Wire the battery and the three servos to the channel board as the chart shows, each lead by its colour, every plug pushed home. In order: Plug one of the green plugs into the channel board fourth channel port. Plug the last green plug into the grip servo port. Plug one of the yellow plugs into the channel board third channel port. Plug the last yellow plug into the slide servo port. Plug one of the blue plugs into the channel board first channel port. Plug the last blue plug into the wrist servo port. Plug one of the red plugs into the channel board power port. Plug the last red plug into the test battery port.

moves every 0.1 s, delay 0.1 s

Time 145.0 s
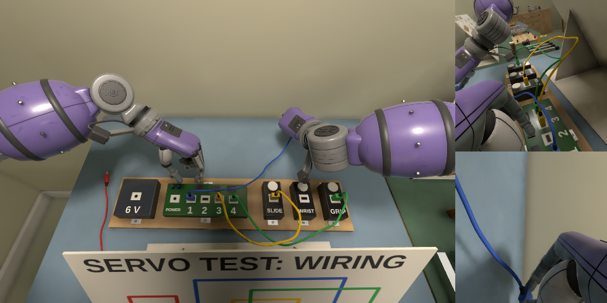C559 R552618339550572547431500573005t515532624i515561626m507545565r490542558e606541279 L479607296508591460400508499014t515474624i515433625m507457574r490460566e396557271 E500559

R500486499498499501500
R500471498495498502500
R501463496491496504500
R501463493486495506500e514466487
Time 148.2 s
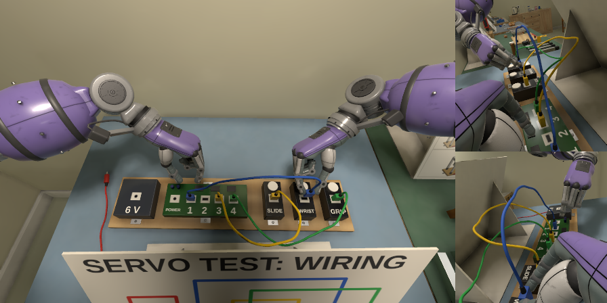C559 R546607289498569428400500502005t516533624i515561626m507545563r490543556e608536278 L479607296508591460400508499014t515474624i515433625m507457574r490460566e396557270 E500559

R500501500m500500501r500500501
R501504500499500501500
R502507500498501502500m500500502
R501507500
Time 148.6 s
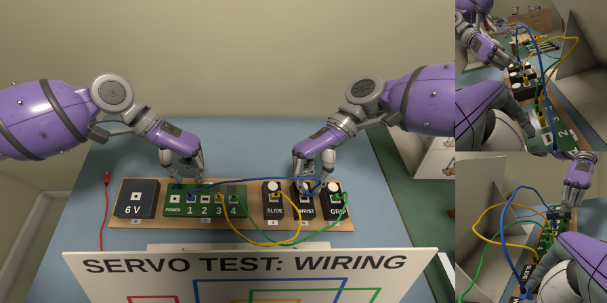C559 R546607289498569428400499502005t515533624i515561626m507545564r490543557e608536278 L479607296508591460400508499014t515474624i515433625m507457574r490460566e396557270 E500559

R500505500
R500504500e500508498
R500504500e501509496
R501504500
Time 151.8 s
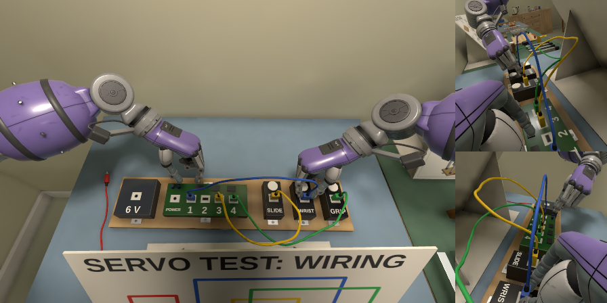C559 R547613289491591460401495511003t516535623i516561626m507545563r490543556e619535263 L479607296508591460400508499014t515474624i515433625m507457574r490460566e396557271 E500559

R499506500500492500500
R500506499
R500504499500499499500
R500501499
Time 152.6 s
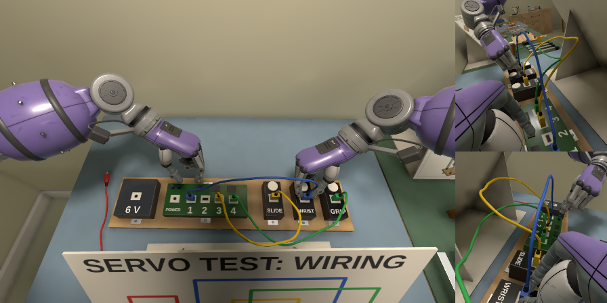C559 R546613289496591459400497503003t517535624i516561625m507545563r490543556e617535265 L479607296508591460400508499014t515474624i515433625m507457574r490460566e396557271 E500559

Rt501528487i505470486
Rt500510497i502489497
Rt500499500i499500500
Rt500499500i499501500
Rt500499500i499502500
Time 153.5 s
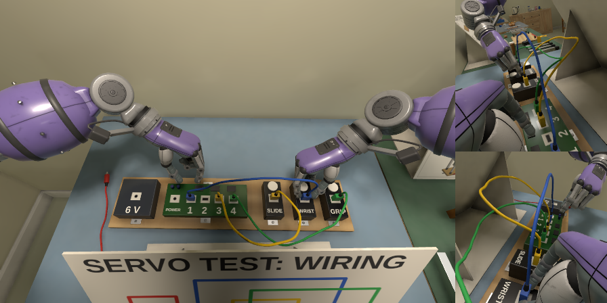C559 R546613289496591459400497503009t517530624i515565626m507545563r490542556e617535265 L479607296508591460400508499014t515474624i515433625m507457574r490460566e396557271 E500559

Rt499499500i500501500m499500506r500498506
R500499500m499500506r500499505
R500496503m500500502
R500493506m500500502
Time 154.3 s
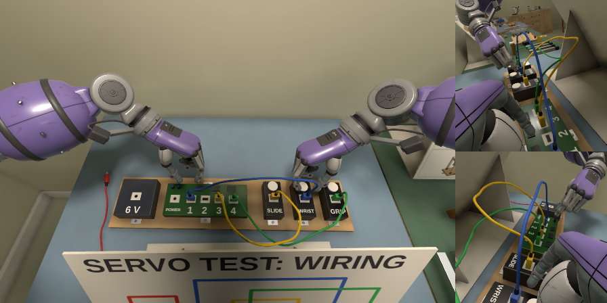C559 R546609292496591459400497503014t516527624i515568625m506544573r490540566e617534266 L479607296508591460400508499014t515474624i515433625m507457574r490460566e396557271 E500559

R501487505
Rm500500501
R500500500
hold
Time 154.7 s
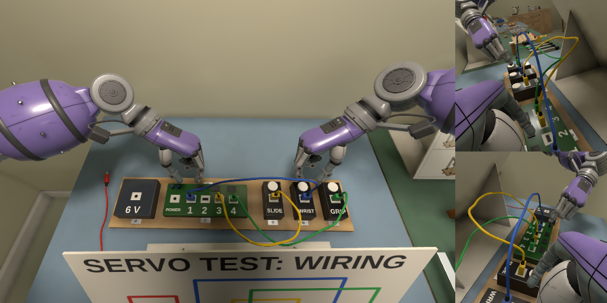C559 R547603295496591459400497503014t516527624i515568625m506544574r490540566e617533266 L479607296508591460400508499014t515474624i515433625m507457574r490460566e396557271 E500559

hold
R500500500
L500492501
L500478502
L500465502
L499459502
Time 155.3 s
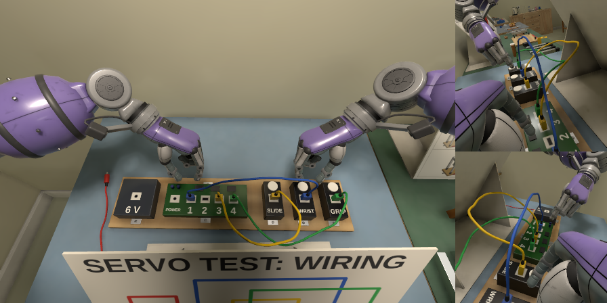C559 R547603295496591459400497503014t516527624i515568625m506544574r490540566e617533266 L479603296508591460400508499014t515474624i515433625m507457574r490460566e395556271 E500559

L499454503
L499451503e497479508
Re500497501 L500460502
L500480501
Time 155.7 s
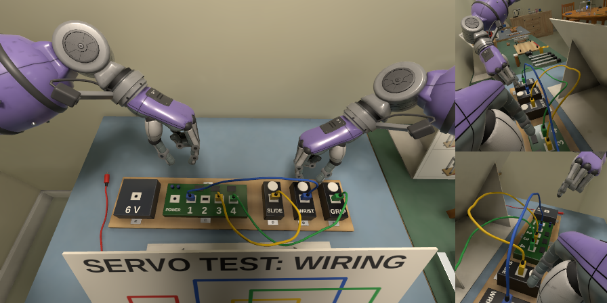C559 R547603295496591459400497503014t516527624i515568625m506544574r490540566e617533266 L478584297508591460400508499014t515474624i515433625m507457574r490460566e394549273 E500559

L500495500
hold
hold
Lt500501501i499499501
Lt500509502i499489502
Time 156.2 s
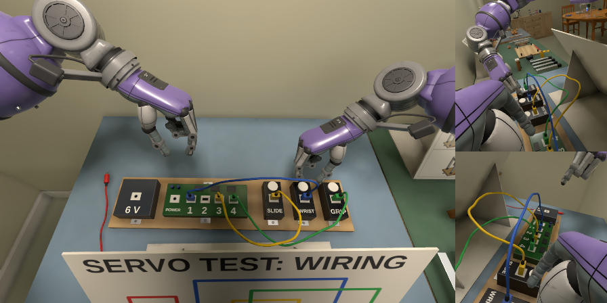C559 R547603295496591459400497503014t516527624i515568625m506544574r490540566e617532266 L478579297508591460400508499014t515474624i515433625m507457574r490460566e393546274 E500559

Lt500522502i499476501
Lt500532499i500470498
Lt501529497i501474496
hold
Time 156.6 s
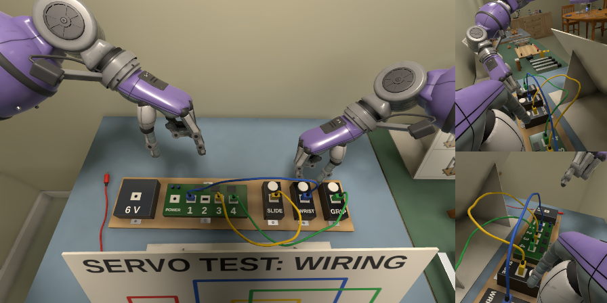C559 R547603295496591459400497503014t516527624i515568625m506544574r490540566e617532266 L478579297508591460400508499055t514500626i514405626m507457574r490460566e393546274 E500559

hold
hold
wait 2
L500481502t500491501i500511502
L500461503t500485501i500516500
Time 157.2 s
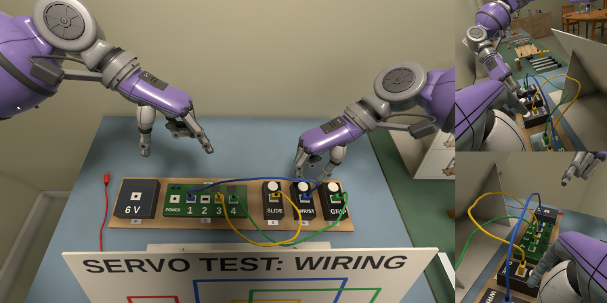C559 R547603295496591459400497503014t516527624i515568625m506544574r490540566e617532266 L478579297508591460400508499071t515512623i515395624m507457574r490460566e393546274 E500559

L500454503t500486499i500516495
L499460502t500489493i500512488
L499476501t500489486i501512484
Lt500489485i501511489
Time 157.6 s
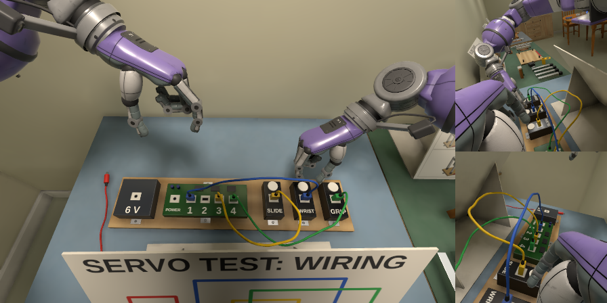C559 R547603295496591459400497503014t516527624i515568625m506544574r490540566e617532266 L478563299507591460400508499044t516495622i515415619m507457574r490460566e394541277 E500559

L500499500t500489489i501510495
Lt501488495i501509499
Lt501490498i501505500
Lt502490500i501505500
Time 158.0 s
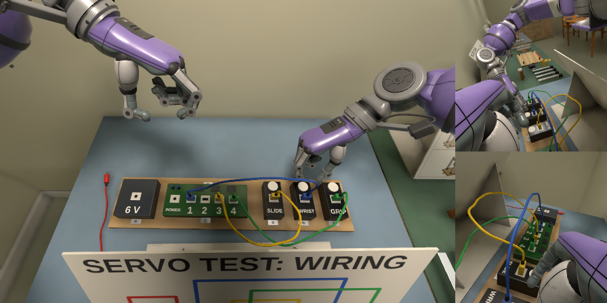C559 R547603295496591459400497503014t516527624i515568625m506544574r490540566e617532266 L478560298507591460400508499025t516482607i517428608m507457574r490460566e394540278 E500559

Lt500500499i500502499
L500501501t500498498i501508496m500500498r500500498
L501503502501500499500t500502500i500502500m499500500r500501500
L502505502502500497500t500498500m500500501r500500501
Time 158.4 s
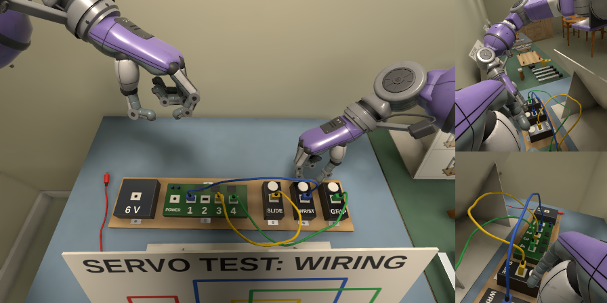C559 R547603295496591459400497503014t516527624i515568625m506544574r490540566e617532266 L478560299508591460400508499014t517474606i518435606m507457574r490460566e395540278 E500559

L502507503503500495500i500501501m500500501r500500501
L502509504504500494500t501490497i502509496m500500498r500499498e499514494
L503512506504499493500t500499500i500501500m500499500r501500500e500519493
L503514506505499492500t500500501i499497501m500500501r500500501e500521491
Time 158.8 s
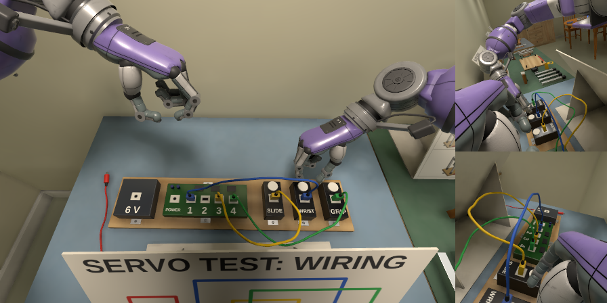C559 R547603295496591459400497503014t516527624i515568625m506544574r490540566e617532266 L479563300513592463401514500008t517470605i518439606m506457573r490460565e394543276 E500559

L502516507507498492500e499522488
L501517508508497491500e499523485
L499519509509496491500e498524482
L497521510510496491500e498525480
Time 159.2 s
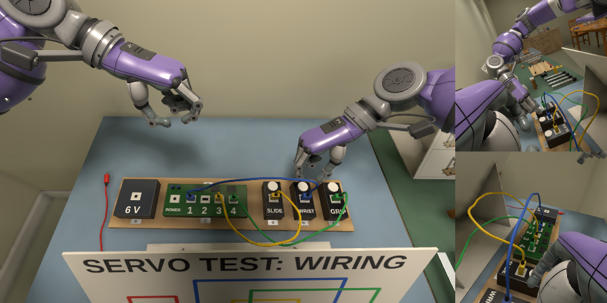C559 R547603295496591459400497503014t516527624i515568625m506544574r490540566e617532266 L480570304525593472403526499009t517470606i518436607m506457574r490460566e394553271 E500559

L495523510510495492500e498525477
L492524510511493493500e498523474
L488527510511492495500e498522471
L485528510512492497500e498521469
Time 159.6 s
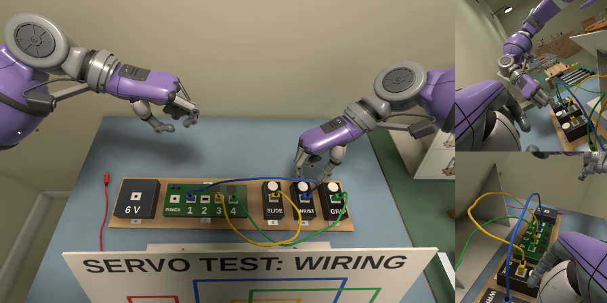C559 R547603295496591459400497503014t516527624i515568625m506544574r490540566e617532266 L479579309538592489408538496009t517470606i518436607m506457574r490460566e393563262 E500559

L481529509513491498500e498519466
L477530507513490500500e497516464
L473531505512490502500e497512463
L469531503512490505500e497509463
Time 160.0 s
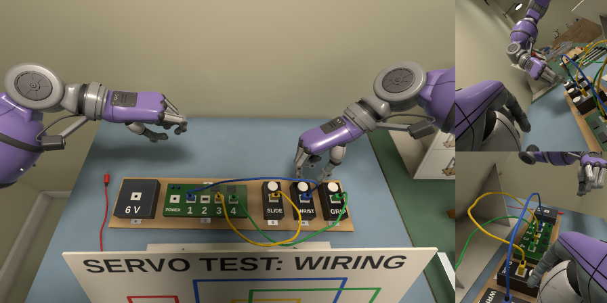C559 R547603295496591459400497503014t516527624i515568625m506544574r490540566e617532266 L471591313541591510410542492009t517470606i518436607m506457574r490460566e392571248 E500559

L466531501512491507500e497506462
L465529498511492509500e497502463
L462528495511492510500e497499463
L461527493510492511500e497497464
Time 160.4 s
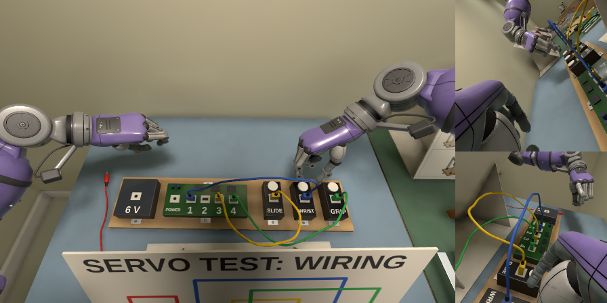C559 R547603295496591459400497503014t516527624i515568625m506544574r490540566e617532267 L457604315531590530408536486009t517470606i518436607m506457574r490460566e391574232 E500559

L462524491509494512500e497495468
L463519490508495513500e497492471
L463518489507496513500
L466515489506497513500
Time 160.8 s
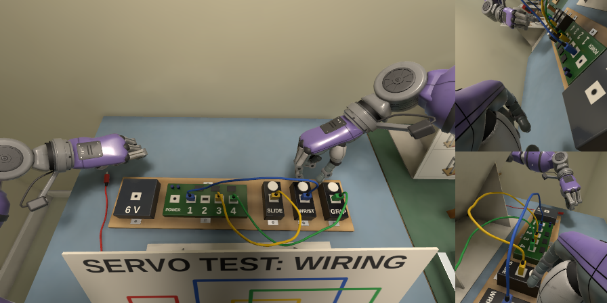C559 R547603295496591459400497503013t516527624i515568625m506544574r490540566e617532266 L440614311513588545404523482009t517470606i518436607m506457574r490460566e390572218 E500559

L470512489505498512500
L474509490504498511500
L478507491503499509500
L482505493502499507500
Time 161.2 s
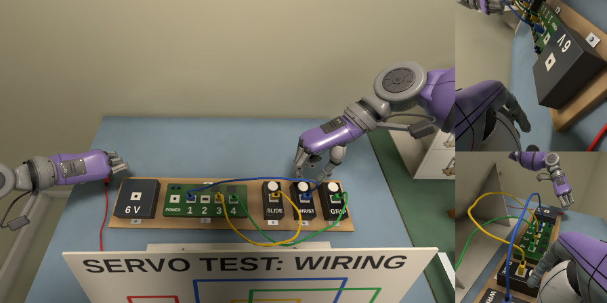C559 R547603295496591459400497503013t516527624i515568625m506544574r490540566e617532266 L428619308498586552403510480009t517470606i518436607m506457574r490460566e389568209 E500559

L486504494502499506500e498493492
L491503496
L496501498500500502500
hold
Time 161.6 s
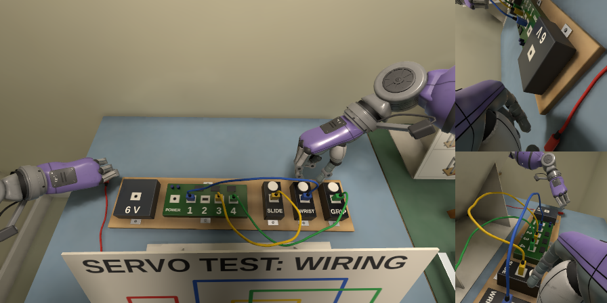C559 R547603295496591459400497503013t516527624i515568625m506544574r490540566e617532266 L420621305489583554402501479009t517470606i518436607m506457574r490460566e389565205 E500559

hold
hold
L501507500499499500500
L501514500498498499500
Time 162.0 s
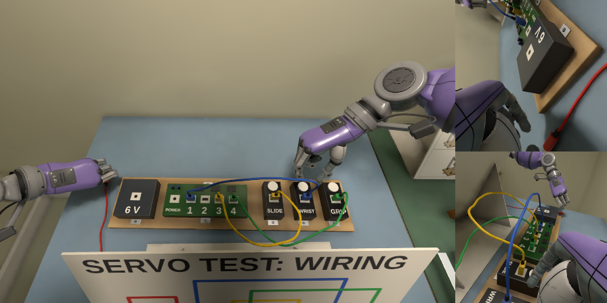C559 R547603295496591459400497503013t516527624i515568625m506544574r490540566e617532266 L420621304488583554402500479009t517470606i518436607m506457574r490460566e389565205 E500559

L500516500
L500514500
L500513500
L501511500
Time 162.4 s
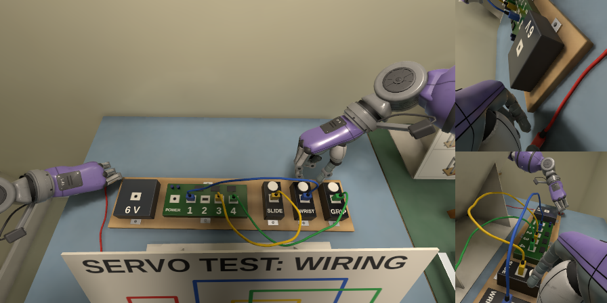C559 R547603295496591459400497503013t516527624i515568625m506544574r490540566e617532266 L420626304488584552403500477009t517470606i518436607m506457574r490460566e390567206 E500559

L500508500
L500505500
Li500499501
hold
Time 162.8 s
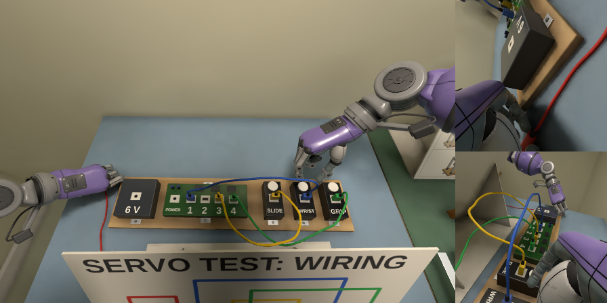C559 R547603295496591459400497503013t516527624i515568625m506544574r490540566e617532266 L420629305488584553403501477009t517470606i518436607m506457574r490460566e391569207 E500559

L500504499499500501500
Lt501501500i500498501
hold
Lt501498501i500501501
Lt500496501i500504501
hold
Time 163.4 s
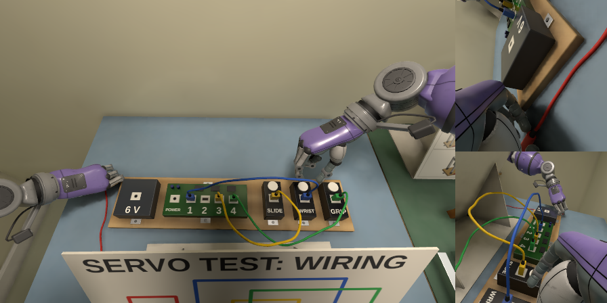C559 R547603295496591459400497503013t516527624i515568625m506544574r490540566e617532267 L420629305489584552403501477009t517470606i518436607m506457574r490460566e391569207 E500559

L500504500t501496500i501505500
Li501505500
hold
Lt501502500i500499501
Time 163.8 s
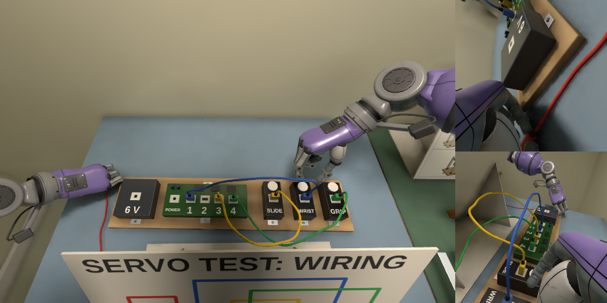C559 R546603295496591459400497503013t516527624i515568625m506544574r490540566e617532266 L420629305488584552403501477002t517466606i518441607m506457574r490460566e391569207 E500559

Lt501500499i500502499m500500499r500500499
Lt501496498i501504498m500500497r500500497
Lt501494498i501506498
Lt501495498m500500497r500500497
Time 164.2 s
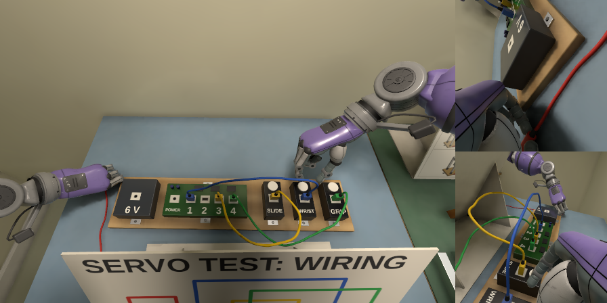C559 R546603295496591459400497503013t516527624i515568625m506544574r490540566e617532266 L420630305488584552403500477002t517466605i519442606m506457573r490460565e391569207 E500559

L499500498t501494498i501507498m500500497r500500497
L499497499m500500497
L499493499m500500497r500500497
L500489500m500500497
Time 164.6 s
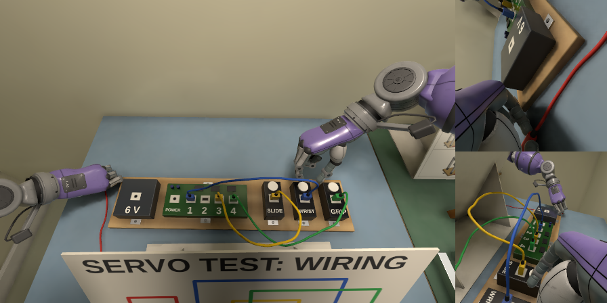C559 R547603295496591459400497503013t516527624i515568625m506544574r490540566e617532266 L420629305488585552403500477001t518465606i519442607m506457569r490459561e391569207 E500559

L501487500t500496498i500504498m500500497r500499497
L500486500t500497499i500503499m500500497
L500487500m500499498
L500490500r500499499
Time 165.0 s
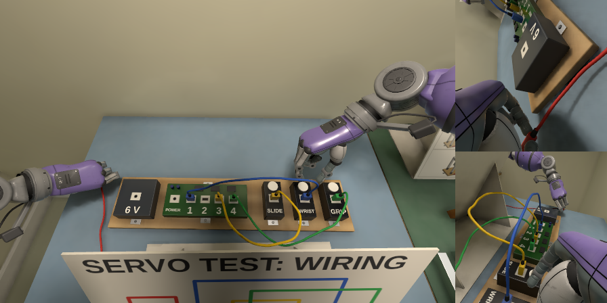C559 R547603295496591459400497503014t516527624i515568625m506544574r490540566e617532266 L420623304488584552403500477001t518466606i518442608m507457565r490459558e389566206 E500559

L500494500m500499500r500499500
hold
hold
L500500500
L499499502
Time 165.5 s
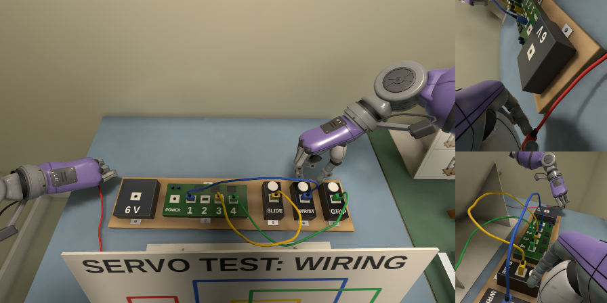C559 R547603295496591459400497503013t516527624i515568625m506544574r490540566e617532266 L420621304488584552403500477002t518466606i518442608m507455564r490458558e388565206 E500559

L495497510496498497500
L489495519492496494500
L484492528490495493500
L482490532488494492500
